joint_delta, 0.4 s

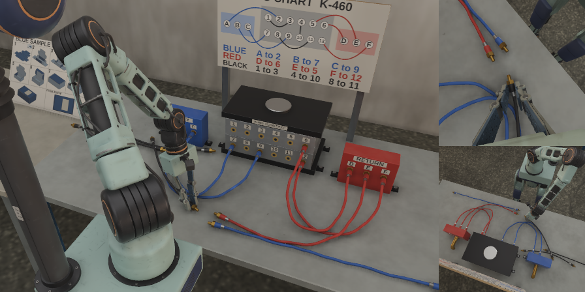R joints -52 49 -39 121 35 33 103, 387 67 873, -9 -22 -97, -92 40 0, 18. Torso joints 436. Base. Camera -427 -351 1782, 74 29 -61, 37 -93 0

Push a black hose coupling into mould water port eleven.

R475416426525426550481491 B500500500
